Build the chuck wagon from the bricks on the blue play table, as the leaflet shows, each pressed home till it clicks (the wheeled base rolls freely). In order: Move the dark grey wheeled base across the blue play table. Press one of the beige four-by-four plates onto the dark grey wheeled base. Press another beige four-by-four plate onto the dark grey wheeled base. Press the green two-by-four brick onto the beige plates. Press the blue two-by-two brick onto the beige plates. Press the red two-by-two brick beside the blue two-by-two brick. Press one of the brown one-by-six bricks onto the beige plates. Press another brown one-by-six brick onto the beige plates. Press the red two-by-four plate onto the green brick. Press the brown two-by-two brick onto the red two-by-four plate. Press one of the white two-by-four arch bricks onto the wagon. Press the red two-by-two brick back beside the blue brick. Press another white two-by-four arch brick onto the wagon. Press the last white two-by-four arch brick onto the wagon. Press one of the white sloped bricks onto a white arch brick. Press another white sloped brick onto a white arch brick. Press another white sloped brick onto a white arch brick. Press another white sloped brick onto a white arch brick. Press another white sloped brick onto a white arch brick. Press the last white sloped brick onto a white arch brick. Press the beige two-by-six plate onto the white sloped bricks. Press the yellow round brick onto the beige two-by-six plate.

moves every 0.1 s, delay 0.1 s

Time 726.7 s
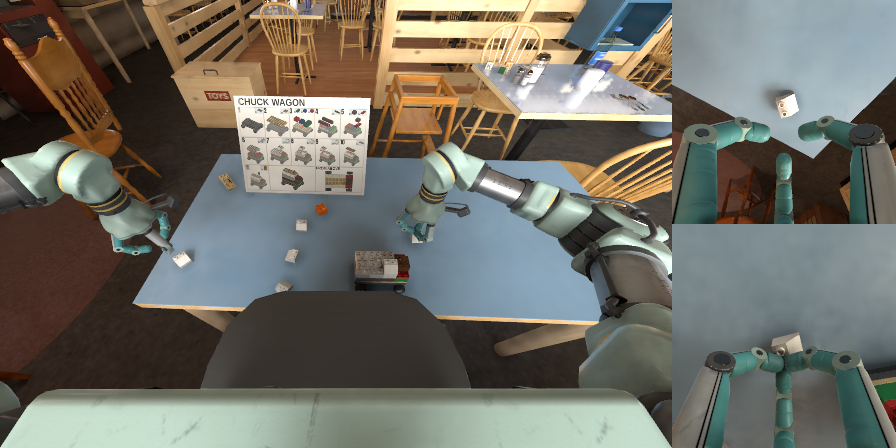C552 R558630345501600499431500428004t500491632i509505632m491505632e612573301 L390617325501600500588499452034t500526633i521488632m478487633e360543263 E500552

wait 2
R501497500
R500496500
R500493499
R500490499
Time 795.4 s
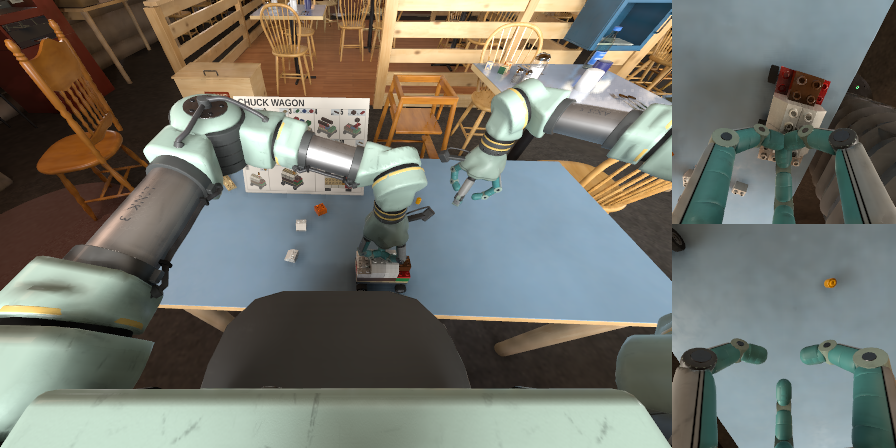C552 R586606358500600501568500573040t500472633i524514633m475514633e620538297 L527614317505600498571495430000t500506631i506497631m495496631e455542325 E500552

L497502499
L497501499
L498500499
hold
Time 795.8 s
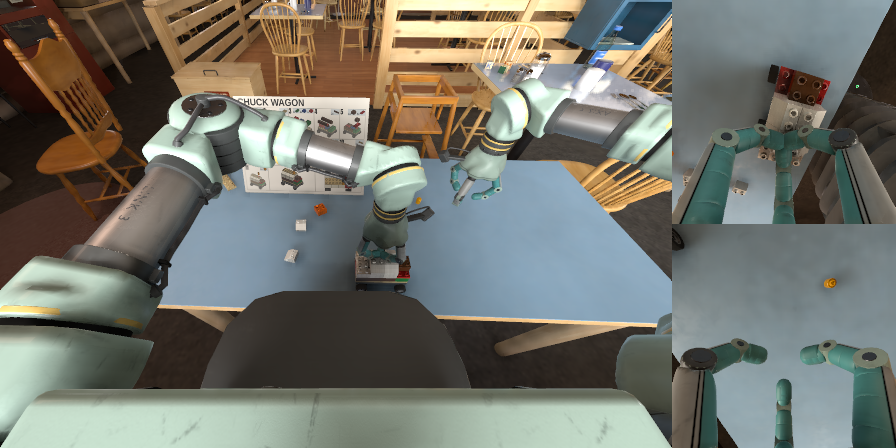C552 R586606358500600501568500573040t500472633i524514633m475514633e620538296 L527613317505600498571495430000t500506632i506497631m495496632e455542325 E500552

L499500499
L499499499
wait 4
L499498499
L499497499
hold
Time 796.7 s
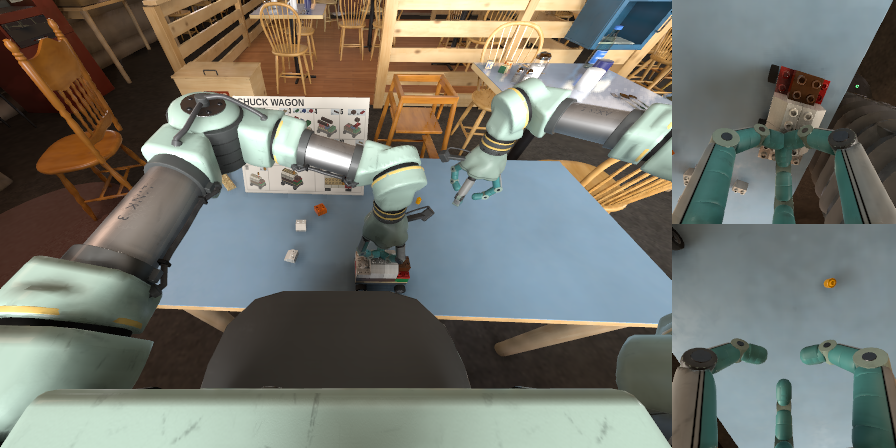C552 R586606358500600501568500573040t500472633i524514633m475514633e620538296 L526613316505600498571495430000t500506632i506497632m495496632e455541324 E500552

L499496499m513508489
L499496499
L499496499
L499495499
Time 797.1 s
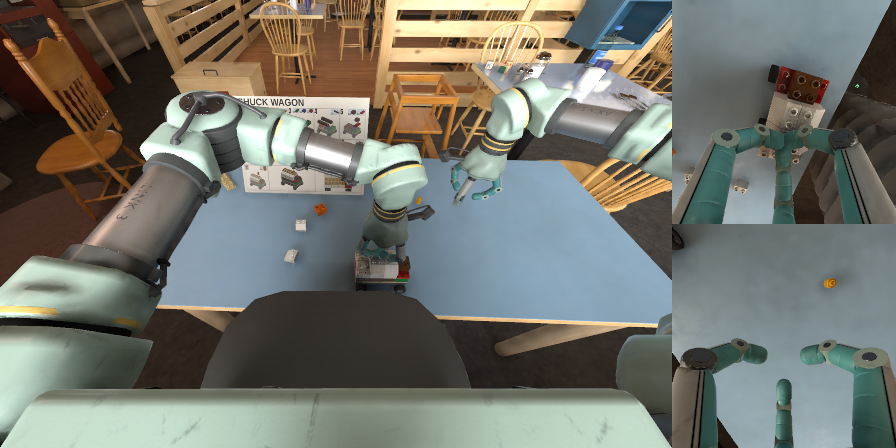C552 R586606358500600501568500573040t500472633i524514633m475514633e620538296 L526612316505600498571495430000t500506632i506497632m495496632e455541324 E500552

L499493499
L499491499
L499491499
hold
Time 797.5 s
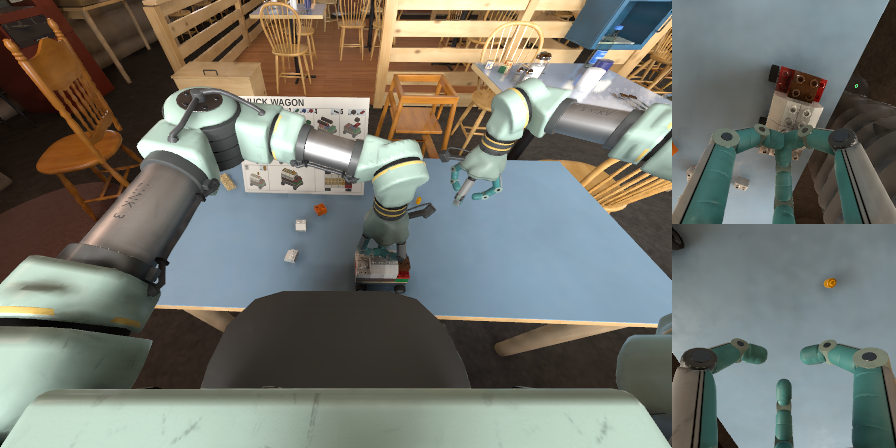C552 R586606358500600501568500573040t500472633i524514633m475514633e620538296 L526611316505600498571495430000t500506632i506497632m495496632e455540324 E500552

hold
L499497499
hold
hold
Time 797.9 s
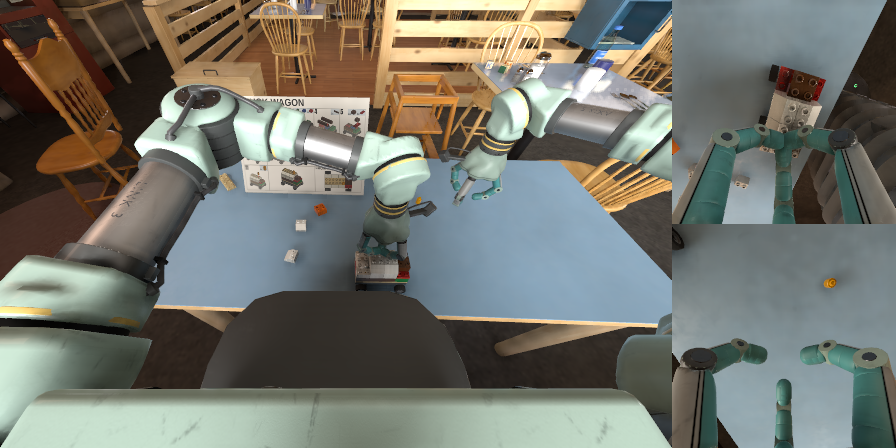C552 R586606358500600501568500573040t500472633i524514633m475514633e620538296 L526610316505600498571495430000t500506633i506497632m495496632e455539324 E500552

hold
L495495502
L490493507500501500500t500496495i493504493m507505493
L479493514500504500500t500506499i503498498m496499498
L470496522500507501500t500513501i510494500m489494500
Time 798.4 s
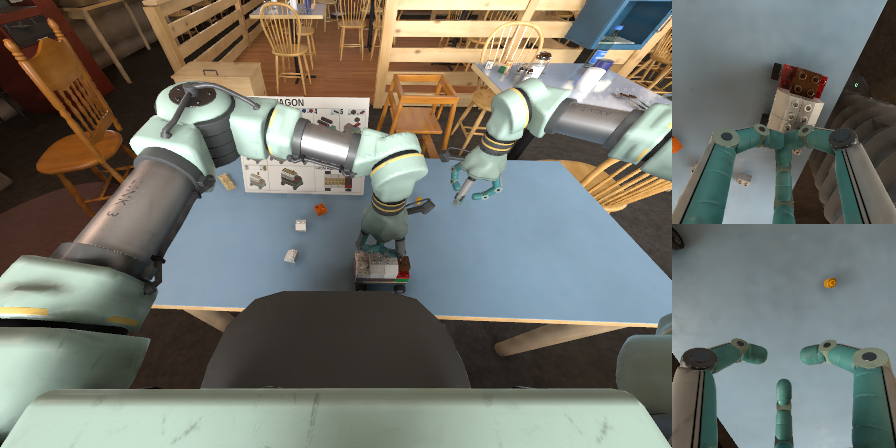C552 R586606358500600501568500573040t500472633i524514633m475514633e620538296 L525608317505600498571495430000t500507632i506497632m495497632e453538324 E500552

L460499528501510501500t500512502i511493502m489493501
L455500533501512501500t500508501i508495502
L451500536501514501500m496498501
L450500537501514501500
